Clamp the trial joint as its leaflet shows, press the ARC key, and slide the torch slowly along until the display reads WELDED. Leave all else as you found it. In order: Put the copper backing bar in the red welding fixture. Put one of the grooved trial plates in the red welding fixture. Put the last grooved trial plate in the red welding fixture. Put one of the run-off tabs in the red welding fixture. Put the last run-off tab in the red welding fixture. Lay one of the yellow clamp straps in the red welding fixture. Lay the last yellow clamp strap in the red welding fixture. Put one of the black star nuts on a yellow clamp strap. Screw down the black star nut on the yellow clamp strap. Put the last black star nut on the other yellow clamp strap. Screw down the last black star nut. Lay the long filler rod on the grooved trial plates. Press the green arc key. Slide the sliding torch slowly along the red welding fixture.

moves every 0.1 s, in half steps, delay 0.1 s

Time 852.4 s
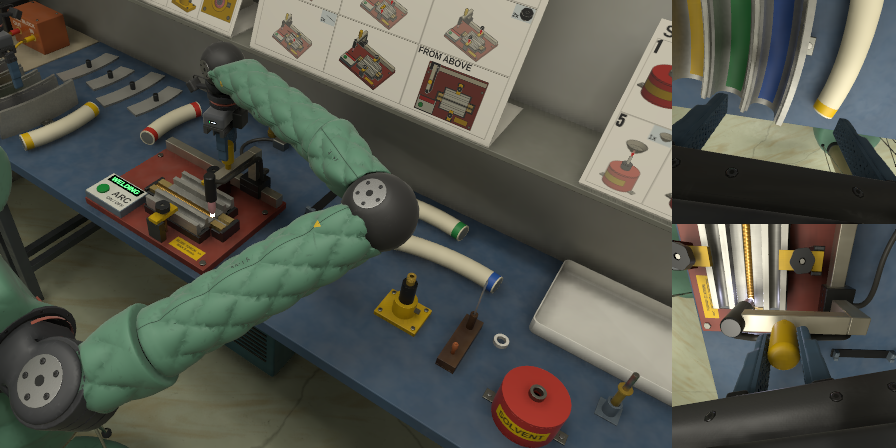C543 R454703514500600500533500594027e526648409 L301713592500600500579500439110e208712526

R505498495
R505498495
R505498495
R505498495
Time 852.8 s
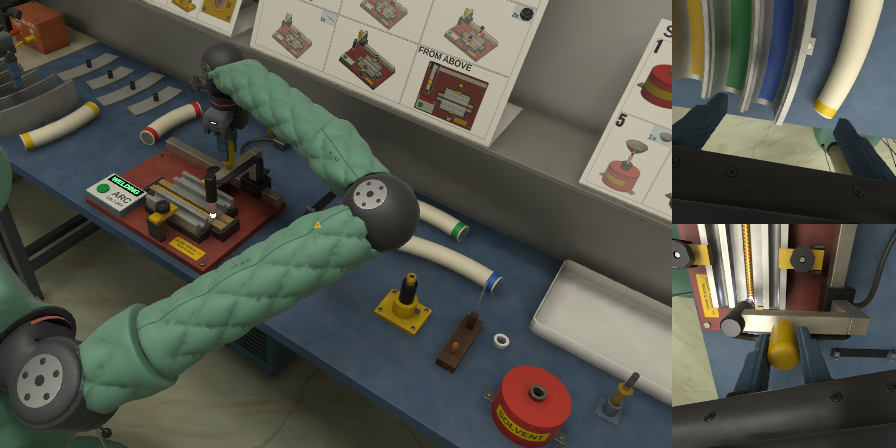C543 R454703514500600500533500594027e526648409 L301713592500600500579500439110e208712526

R505498495
R505498495
R505498495
R506498493
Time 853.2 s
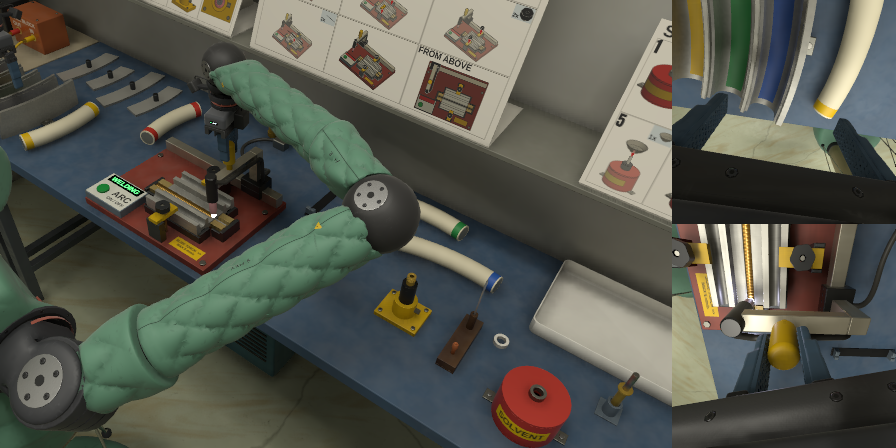C543 R455703514500600500533500594027e526648409 L301713592500600500580500439110e208712526

hold
hold
R503498495
R505498495
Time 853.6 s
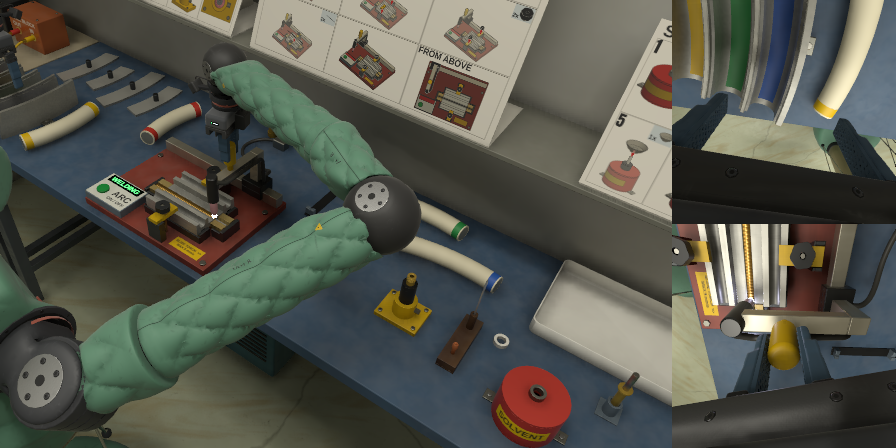C543 R455703514500600500533500594027e526648408 L301713592500600500580500439110e208712526

hold
R505498495
R505498495
R505498495
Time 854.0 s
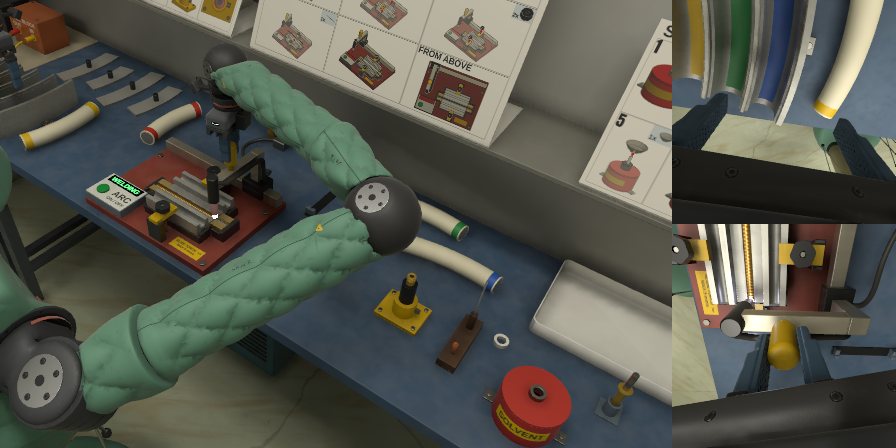C543 R456703513500600500533500594027e526648408 L301713592500600500580500439110e208712526

R505498495
hold
R503498495
hold
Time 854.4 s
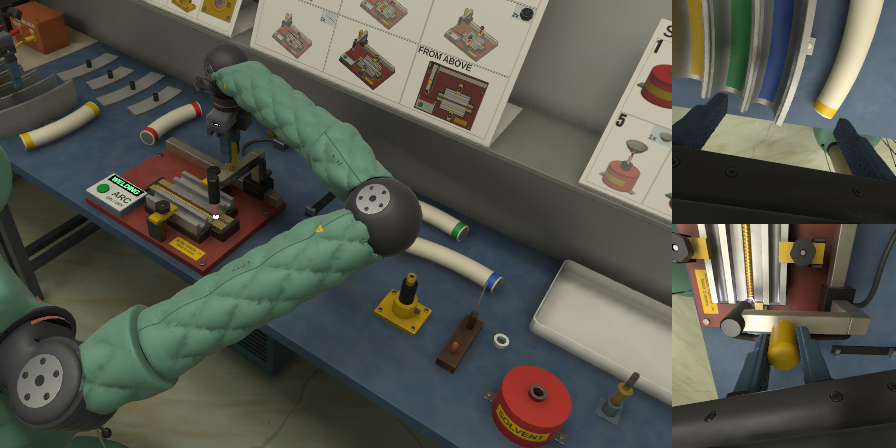C543 R456703513500600500533500594027e527649407 L301713592500600500579500439110e208712526

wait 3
R503498495
R505498495
hold
R505498495
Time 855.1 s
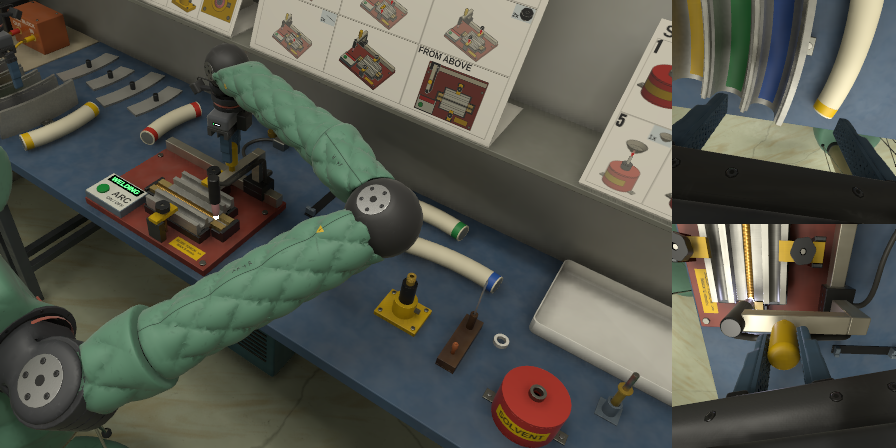C543 R456703513500600500533500594027e527649407 L301713592500600500580500439110e208712526

hold
R505498495
hold
R505498495
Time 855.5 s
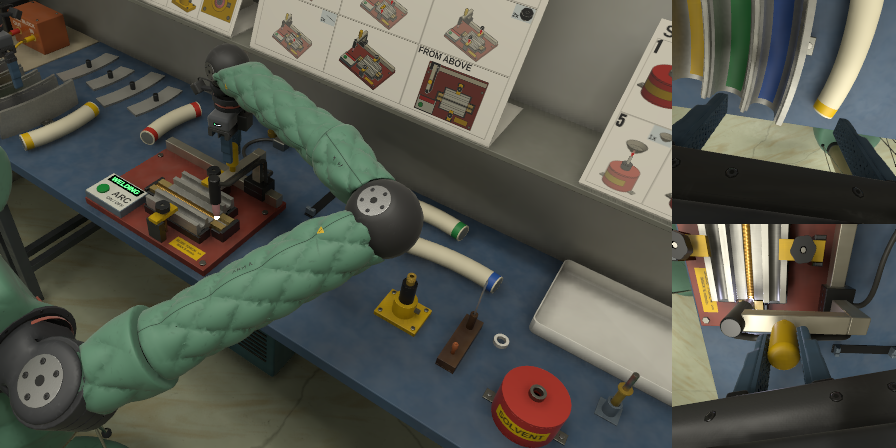C543 R457703513500600500533500594027e527649407 L301713592500600500579500439110e208712526

hold
R505498495
hold
R505498495
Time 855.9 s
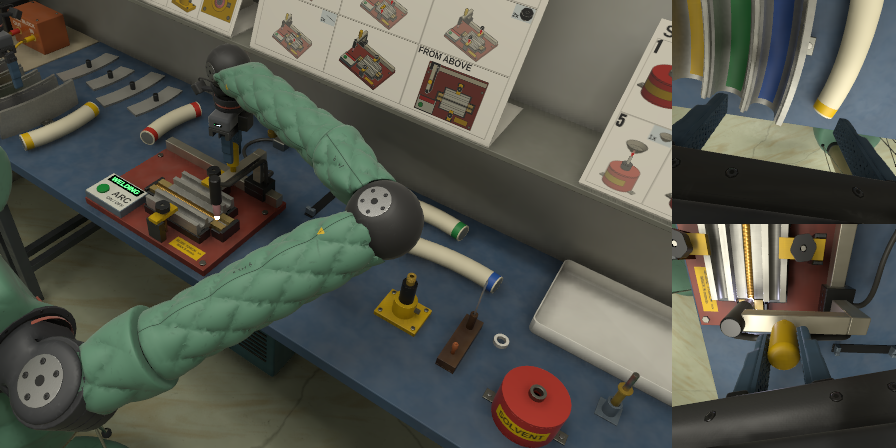C543 R457703512500600500533500594027e527649406 L301713592500600500580500439110e208712526

hold
R505498495
hold
R505498495
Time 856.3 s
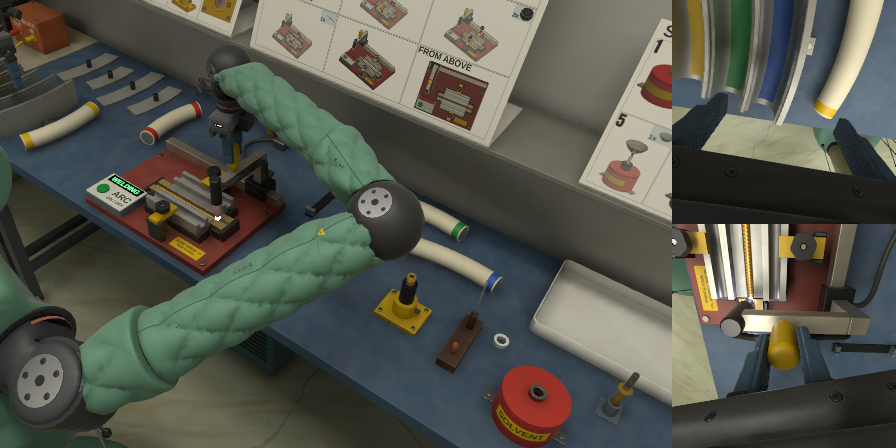C543 R457703512500600500533500594027e527649406 L301713592500600500579500439110e208712526

R505498495
R505498495
R505498495
R505498495
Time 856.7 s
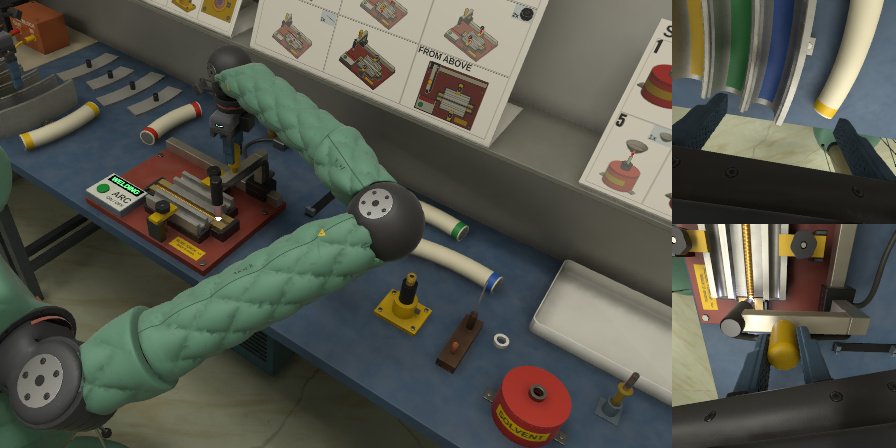C543 R458703512500600500533500594027e528649406 L301713592500600500579500439110e208712526

R505498495
R505498495
R505498495
R505498495
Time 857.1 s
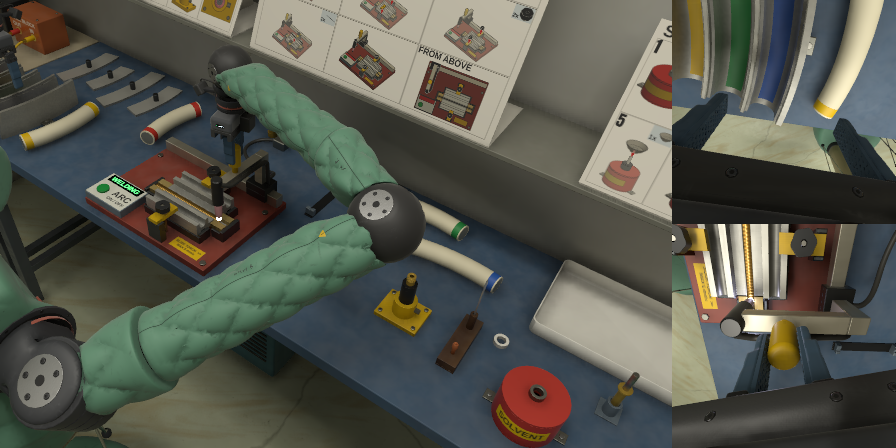C543 R458703512500600500533500594027e528649405 L301713592500600500580500439110e208712526

R505498495
R505498495
hold
R505498495
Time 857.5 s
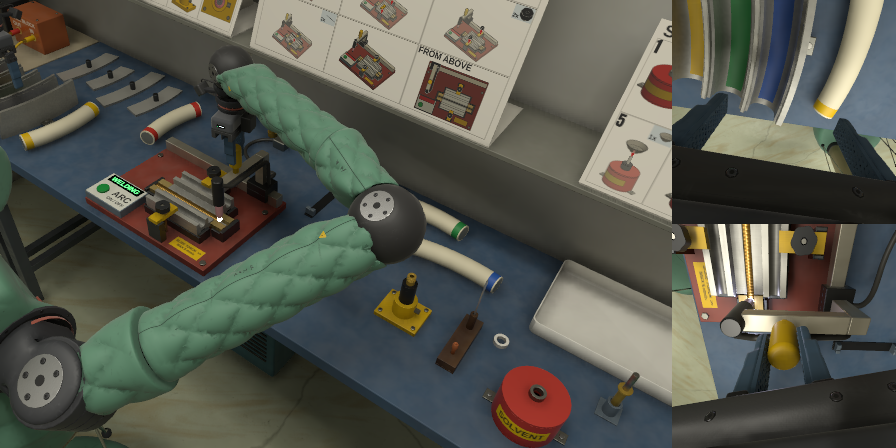C543 R459703511500600500533500594027e528650405 L301713592500600500580500439110e208712526

hold
R505498495
R505498495
hold
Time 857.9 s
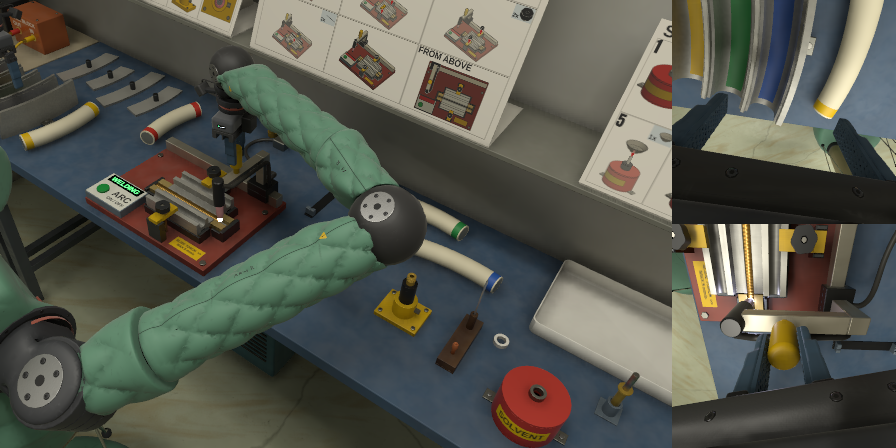C543 R459703511500600500533500594027e528650404 L301713592500600500580500439110e208712526

R505498495
hold
R505498495
hold
